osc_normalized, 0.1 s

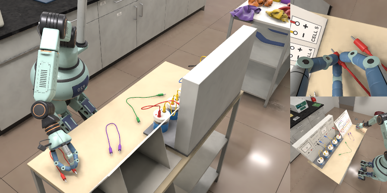R 428 -546 39, 70 -28 -65, -61 24 -76, 7, tips 0 -9 143, 12 4 144, -12 4 144. Base. Camera 1028 -1092 984, -37 70 -61, 88 48 2

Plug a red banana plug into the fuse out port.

[-0.002, 0.006, 0.063, -0.035, 0.045, -0.018, 1.00, 0.000, 0.000, 0.000, 0.000, 0.000, 0.000, 0.000, 0.000, 0.000, 0.000, 0.000, 0.000]
